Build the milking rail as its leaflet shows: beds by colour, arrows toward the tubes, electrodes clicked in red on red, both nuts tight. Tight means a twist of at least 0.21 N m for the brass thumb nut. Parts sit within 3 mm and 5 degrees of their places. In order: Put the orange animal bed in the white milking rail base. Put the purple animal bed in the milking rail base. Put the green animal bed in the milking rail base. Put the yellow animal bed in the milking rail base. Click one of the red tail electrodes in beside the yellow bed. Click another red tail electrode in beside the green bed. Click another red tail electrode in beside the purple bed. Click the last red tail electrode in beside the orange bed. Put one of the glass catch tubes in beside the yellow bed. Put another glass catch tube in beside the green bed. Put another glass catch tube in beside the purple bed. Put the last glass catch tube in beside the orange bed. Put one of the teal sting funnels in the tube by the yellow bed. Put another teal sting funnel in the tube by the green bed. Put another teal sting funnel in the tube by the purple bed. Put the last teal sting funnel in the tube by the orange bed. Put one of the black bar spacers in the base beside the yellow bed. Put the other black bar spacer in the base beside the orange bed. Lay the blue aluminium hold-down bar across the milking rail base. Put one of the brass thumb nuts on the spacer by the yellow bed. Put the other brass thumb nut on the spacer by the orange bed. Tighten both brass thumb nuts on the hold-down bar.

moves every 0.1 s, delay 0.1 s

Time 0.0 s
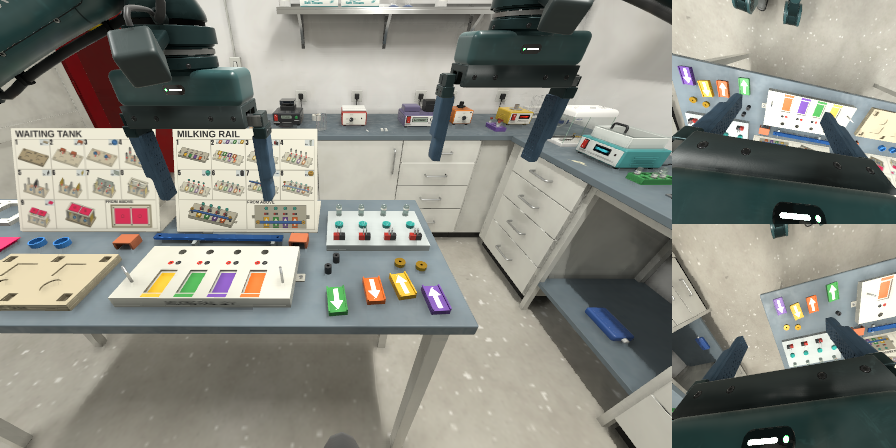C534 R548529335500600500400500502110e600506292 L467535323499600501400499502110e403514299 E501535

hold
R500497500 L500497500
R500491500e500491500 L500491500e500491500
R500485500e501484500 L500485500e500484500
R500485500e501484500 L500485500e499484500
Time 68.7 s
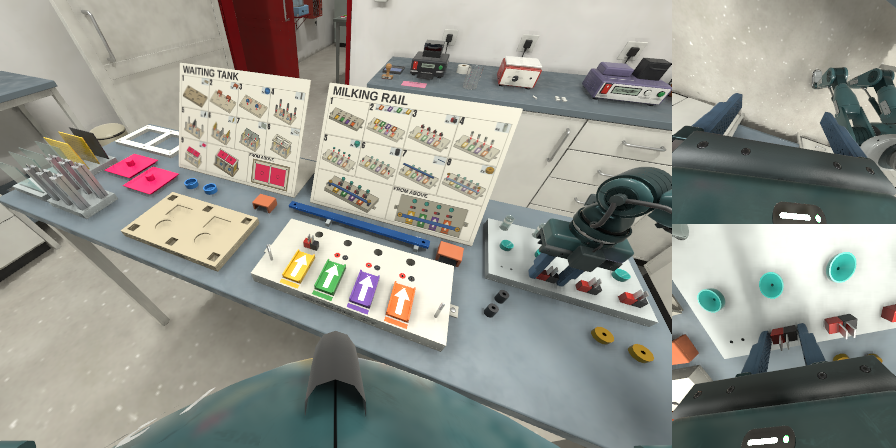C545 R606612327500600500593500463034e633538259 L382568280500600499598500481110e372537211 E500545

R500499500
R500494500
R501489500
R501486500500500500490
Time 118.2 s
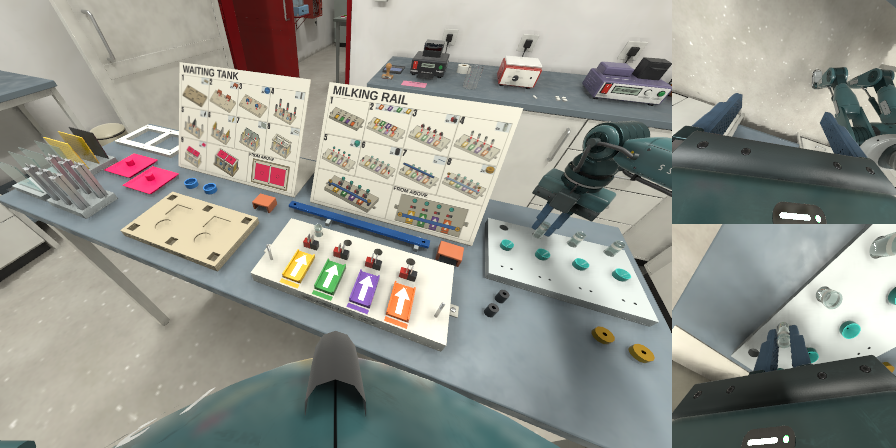C545 R618607356501600500562500422017e623543282 L382567280500600499598500481110e372537211 E500545

R500487499
hold
R499499500
hold
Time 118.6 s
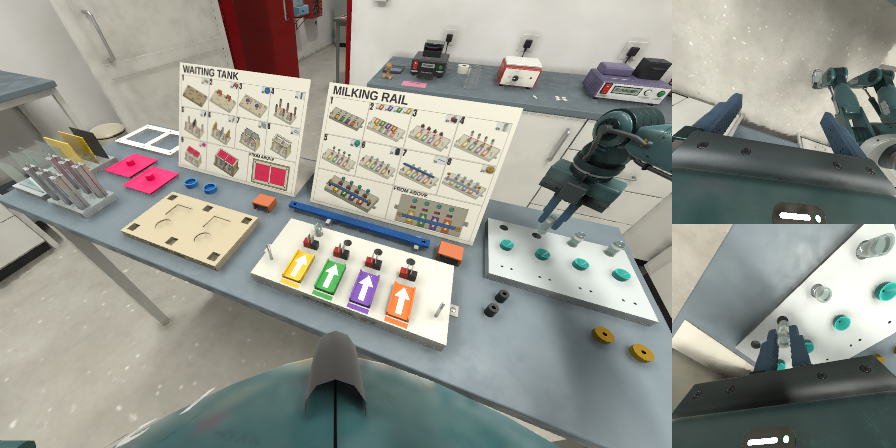C545 R618602356501600500562500422017e624541281 L382567280500600499598500481110e372537211 E500545

hold
R499491500
R496482499
R484477498
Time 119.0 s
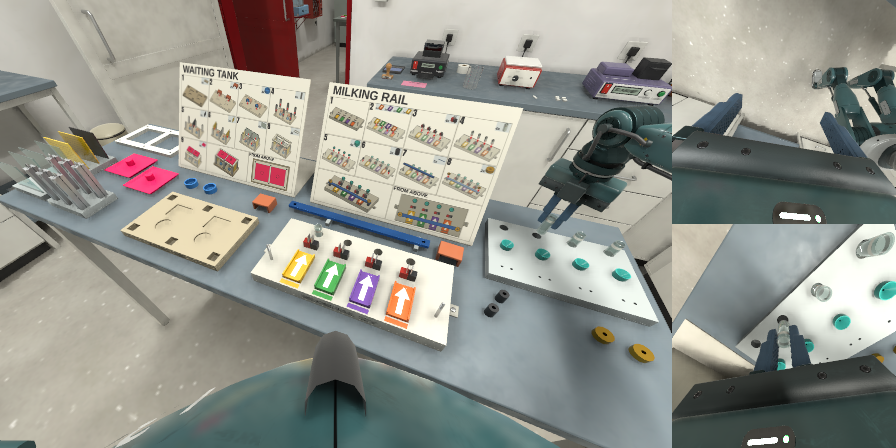C545 R618601356501600500562500422017e624541281 L382567280500600499598500481110e371537211 E500545

R471479497
R458486497
R450494498
R448499498
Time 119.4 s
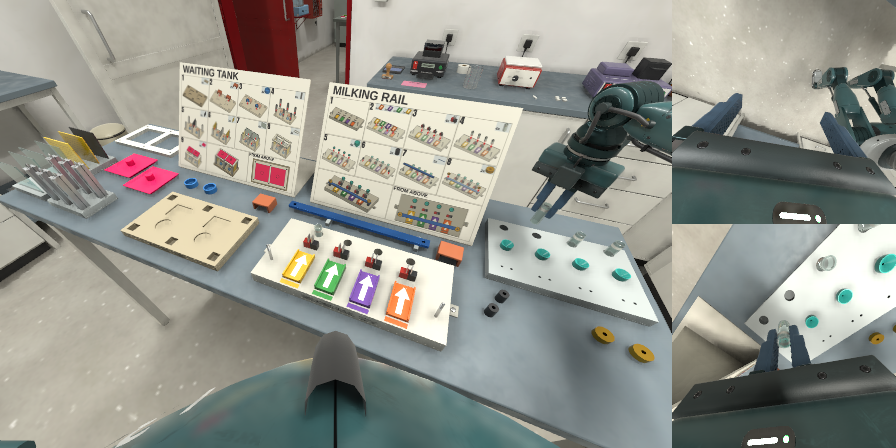C545 R609593355501600500562500422017e623539282 L382567280500600499598500481110e371537211 E500545

R448500497e491497513
R447500496
R446500496
R447500496
